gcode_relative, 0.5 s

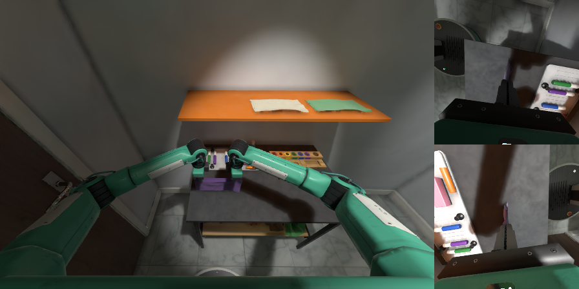R 560 -85 139, 2 0 -100, -100 0 -2, 2. L 562 83 138, 1 -1 -100, 100 0 1, 2. Base. Head 0 43. Camera 140 0 771, 73 0 -68, 0 -100 0

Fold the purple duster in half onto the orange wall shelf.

T1 G91 G1 X4.4 Y-1.7 Z91.2 A0.1 B-11.8 C0.0 S2.9
T2 G91 G1 X3.8 Y-0.5 Z91.4 A-0.1 B-11.6 C0.5 S0.0
